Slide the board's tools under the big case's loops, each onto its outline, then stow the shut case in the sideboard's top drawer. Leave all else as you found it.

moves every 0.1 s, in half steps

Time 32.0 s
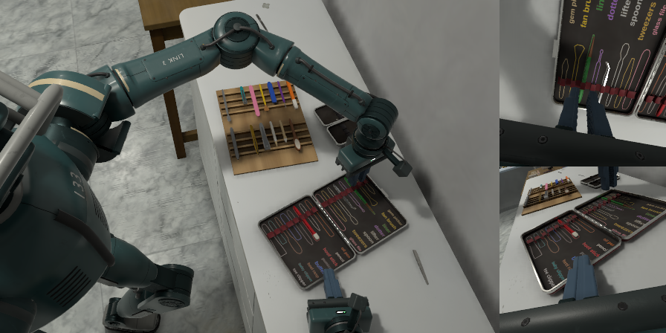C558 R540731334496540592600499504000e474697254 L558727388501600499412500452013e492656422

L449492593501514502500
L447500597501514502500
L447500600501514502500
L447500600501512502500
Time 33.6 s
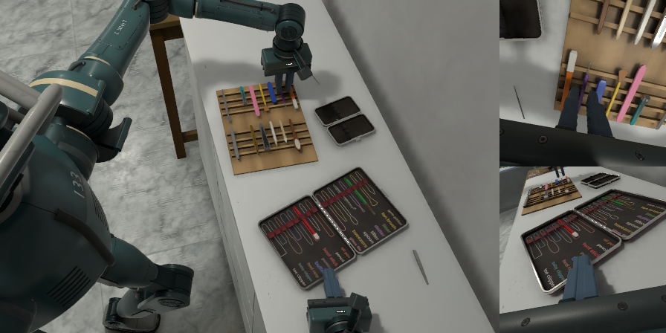C558 R540731334496540592600499504000e474697254 L521728452499600501402499481013e447662458

hold
hold
L502512496
L502524496499498498500
L502526496
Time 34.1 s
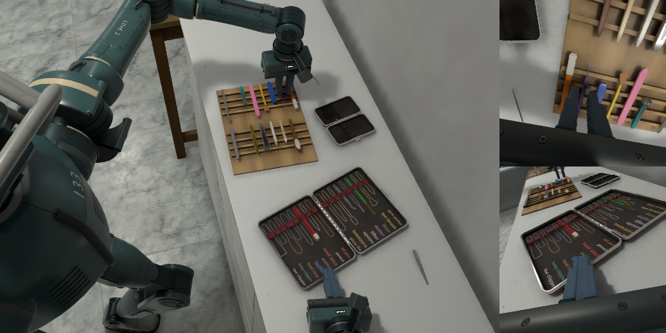C558 R540731334496540592600499504000e474697254 L522731451499600501402500480013e448662457

L500520497
L502512496
L502506499
hold
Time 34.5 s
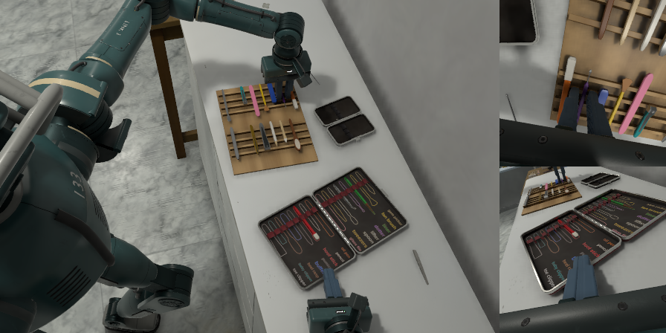C558 R540731334496540592600499504000e474697254 L522734451500600500402500480013e448663457

L500500500500500500487
L500500500
hold
hold
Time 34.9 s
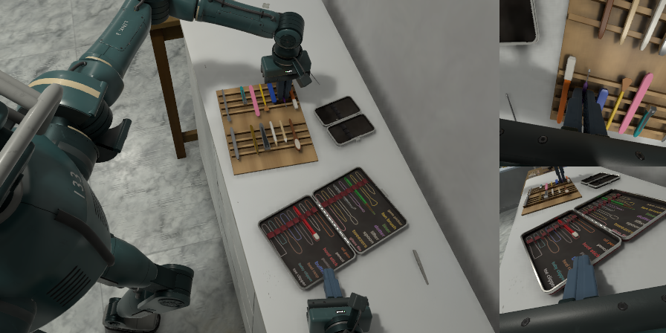C558 R540731334496540592600499504000e474697254 L522733451500600500402500480005e448663457

L503496500
L502478499
L505458491
L521460460497496500500e518486490
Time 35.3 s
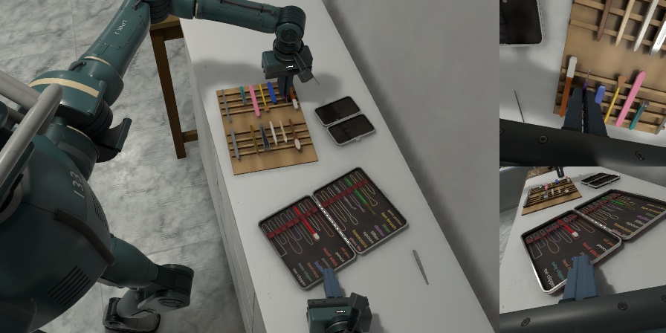C558 R540731334496540592600499504000e474697254 L522728450500600500402500479004e448662458

L539474424497490500500e545480482
L550488403497488500500e559476475
L552498399496488498500e561480471
L552502399493488498500e565484465
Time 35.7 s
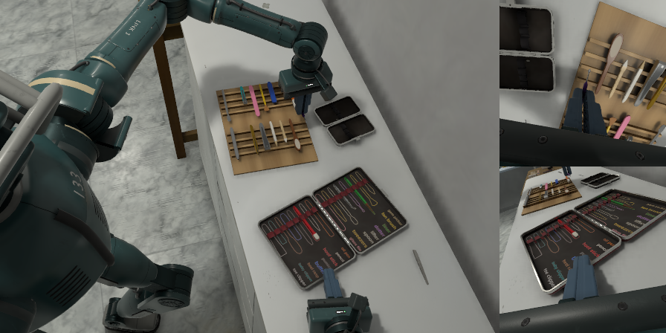C558 R540731334496540592600499504000e474697254 L533725430501600498404500471004e459658453

L552504399493488498500e564484461
L553502397496488498500
L552502399496488498500
L552502399496488498500
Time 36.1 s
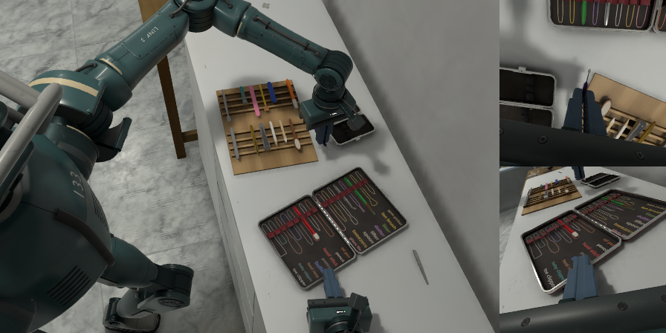C558 R540731334496540592600499504000e474697254 L543726409503600495407500463004e473655444

L553502400495488497500
L553502397495488497500e562496434
L552502399496488498500e557492428
L552502399496488498500
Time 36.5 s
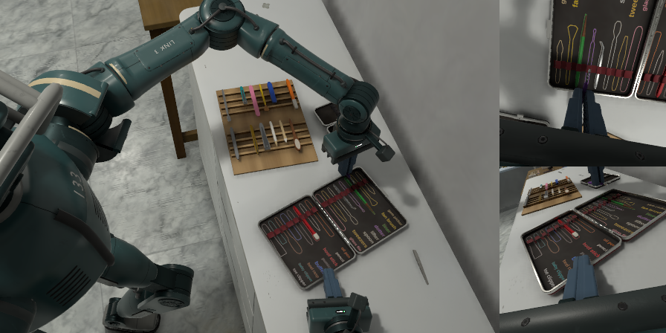C558 R540731334496540592600499504000e474697254 L553726390505600492410501456004e486654430

L553504400496488498500
L549508408496488498500
L542514419496490498500
L526528450
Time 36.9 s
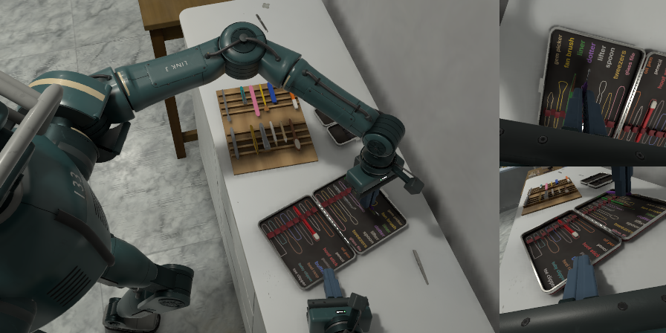C558 R540731334496540592600499504000e474697254 L564728369506599490415500448004e496657414

L512538480499498498500
L503528497
hold
hold
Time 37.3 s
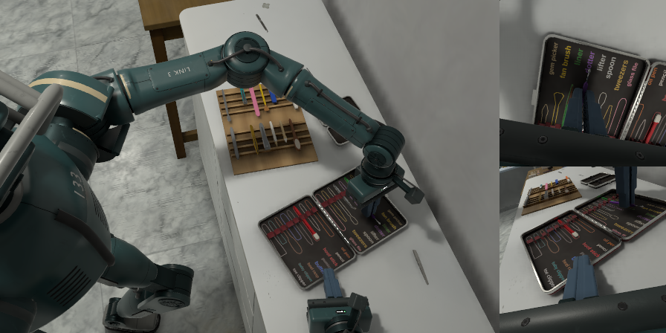C558 R540731334496540592600499504000e474697254 L565732368507599489415500448004e497660411

L501502502
hold
L498508504
L496510508500498500500
L494510512
L494506512e494496512
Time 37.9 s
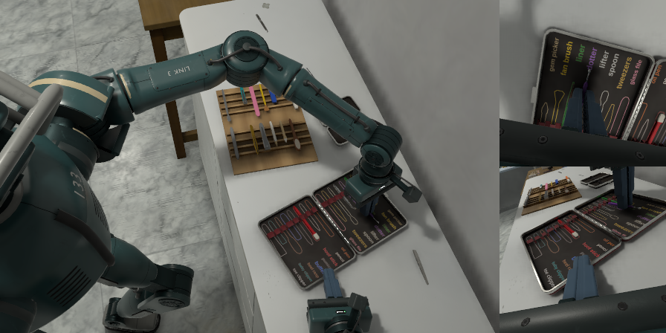C558 R540731334496540592600499504000e474697254 L564734370507599489415500447004e497660412

L494504512e495490509
L494502512e494494512
L494500512e496496511
L495500509e496500511
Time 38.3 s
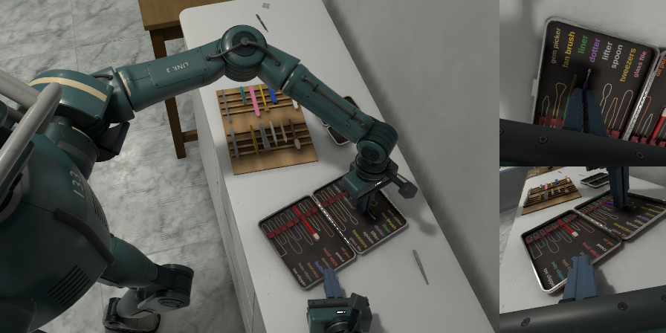C558 R540731334496540592600499504000e474696254 L563734372507599489415500447004e496659415

Le497498505
L500500503500500500510
L501500502500500500506
hold
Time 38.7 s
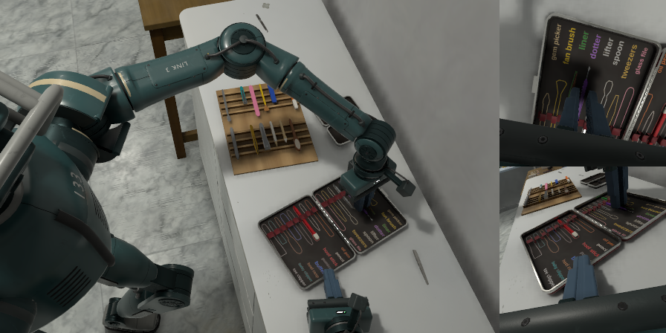C558 R540732334496540592600499504000e474697253 L562734373508599489415501447011e495659416

hold
hold
hold
L512500483500500500490
L522500464
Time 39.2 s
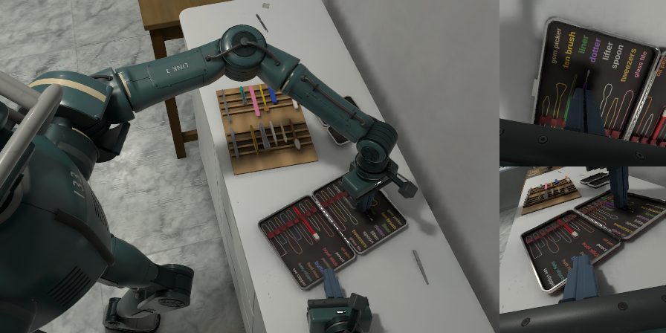C558 R540732334496540592600499504000e474697253 L563734371507599489415501447000e496659414

L526500453501502502500
L527500457
L522502467500502500500
L515502477
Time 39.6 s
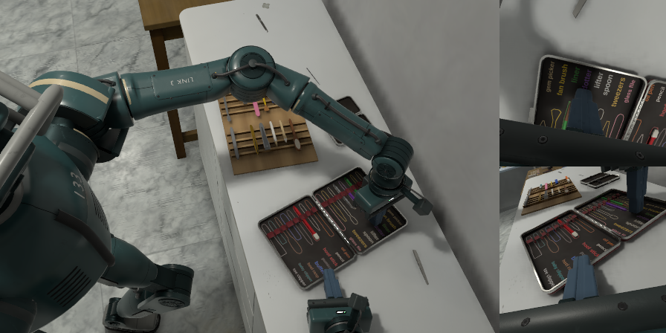C558 R540732334496540592600499504000e474697253 L568734363507599489415500448000e500662404

L508506488
L503512495
L500512503
L496506508
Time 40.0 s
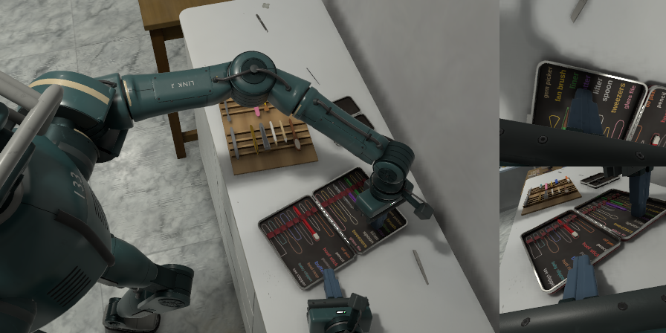C558 R540732334496540592600499504000e474697253 L569736362507599489415500448000e500663402

L493502516
L488500520
L486500524
L485502523
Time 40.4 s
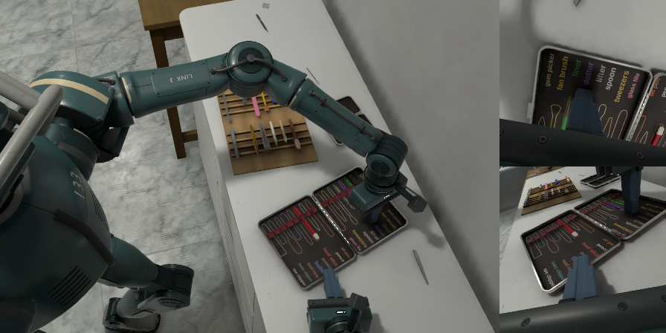C558 R540732334496540592600499504000e474697253 L566736365507599489415500448000e499662407

L488502520
L493502513
L498500507
hold
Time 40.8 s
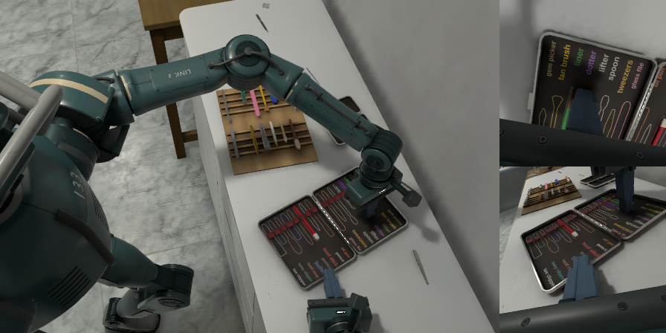C558 R540732334496540592600499504000e474697253 L565736368507599489415500448000e498661411

hold
hold
L500480497
L500458500500500500519
L484450528501504502500e482466535
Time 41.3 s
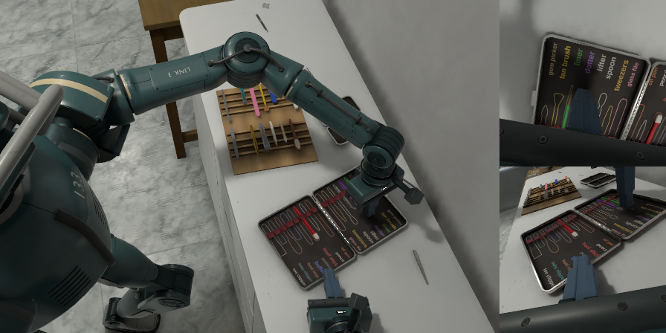C558 R540732334496540592600499504000e474697253 L565731368507599489415501448000e497659411

L464460563503508503500e469466564
L449478590504510502500e457476584
L445494597504512502500e449486586
L443500601504514502500
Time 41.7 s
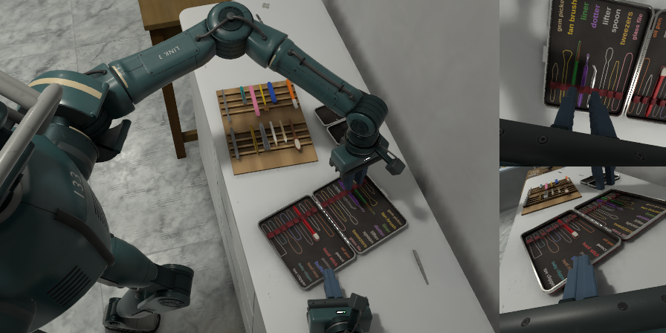C558 R540732334496540592600499504000e474697254 L555726385505599492411501454019e489654427

L443500598504514502500
L443500601504512502500
L443500601505512503500
L441500602505512503500
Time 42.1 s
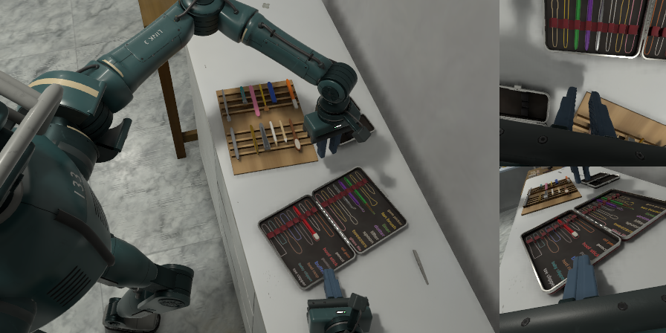C558 R540732334496540592600499504000e474697254 L543725405504600494407501462019e475655442

L443500601505512503500
L443500601503512503500e427510549
L443500601504512502500
L441502602505512503500
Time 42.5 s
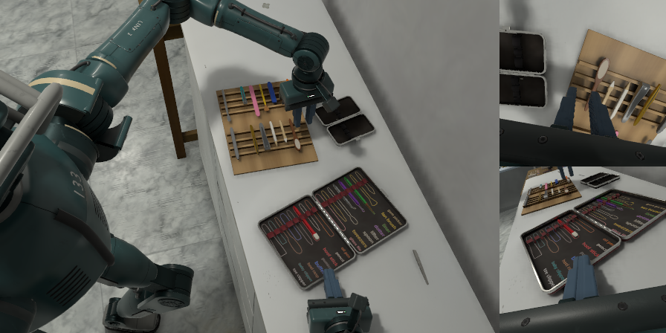C558 R540732334496540592600499504000e474697254 L530725426502600496404501471019e458658453

L443502598505512503500
L446502595504512502500
L449506590504512502500
L465516562
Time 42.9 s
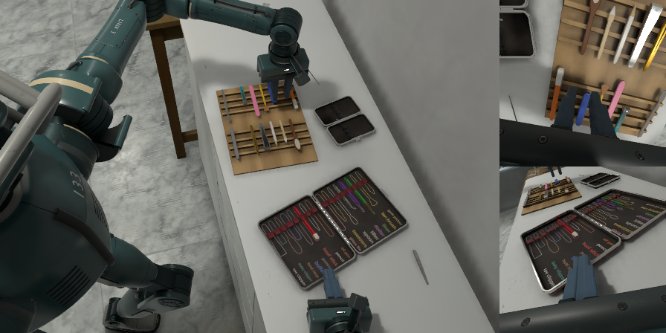C558 R540732334496540592600499504000e474697254 L518726446500600499402500480019e444663459

L482526532501504502500
L494522512501502502500
hold
hold
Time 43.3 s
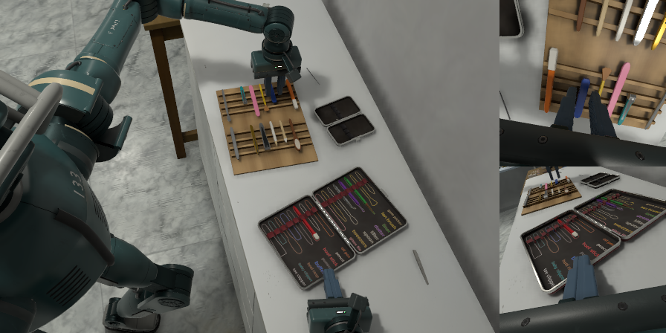C558 R540732334496540592600499504000e474697254 L516729451500600500402500481019e441664459

hold
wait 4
L502510496500498500500
L503520495
L502522496500498500500
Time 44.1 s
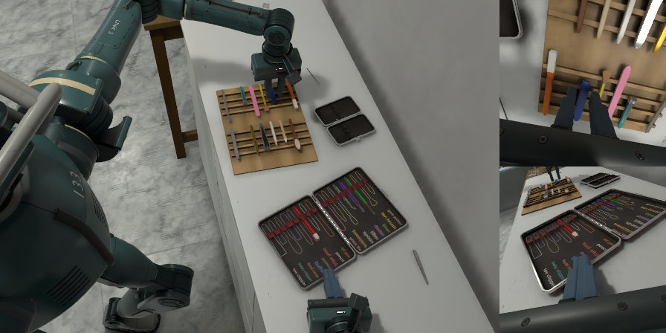C558 R540732334496540592600499504000e474697254 L516730450500600500402500481019e442664459

L500516497
L500510497
hold
hold
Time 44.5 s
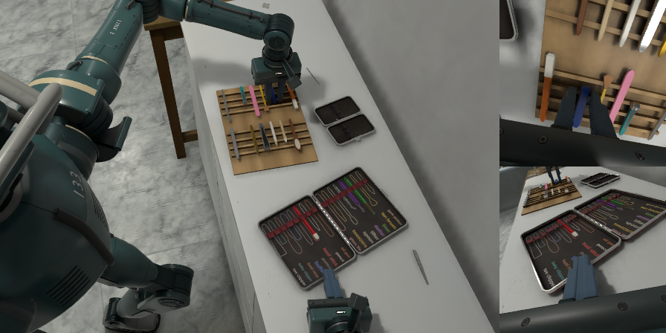C558 R540732334496540592600499504000e474697254 L516733449500600500402500480019e442664459

L501500502500500500481
hold
hold
hold
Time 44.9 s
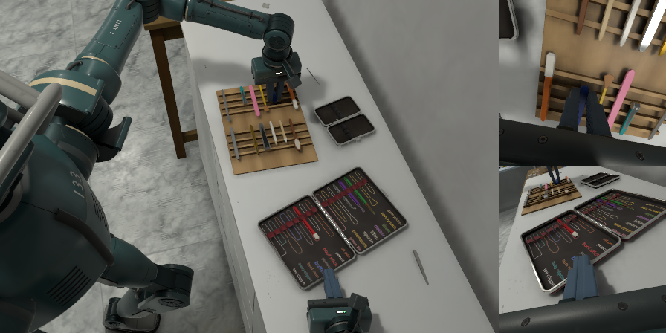C558 R540732334496540592600499504000e474697254 L516733450500600500402500480011e442664459

L500498500
L500478497
L502458490500498500500
L507460455500494500500
